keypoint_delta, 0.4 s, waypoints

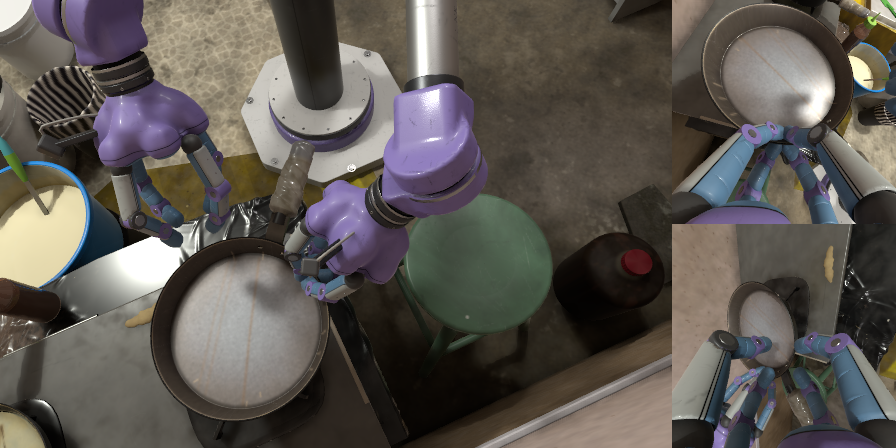R -237 586 215, 16 80 -58, 42 48 77, 51, tips 0 -37 179, 34 0 179, 0 34 179, -34 0 179. L -88 655 153, -57 79 -23, -82 -56 9, 4, tips 0 9 178, 10 0 179, -1 -15 175, -12 -5 175. Camera 1411, -8 94 32, 100 8 0

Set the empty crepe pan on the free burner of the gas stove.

R500500500502501503498497496t500503500i502500500m500502500r498500500 L499500499502500499495495499t500481486i470500478m501523485r521505485
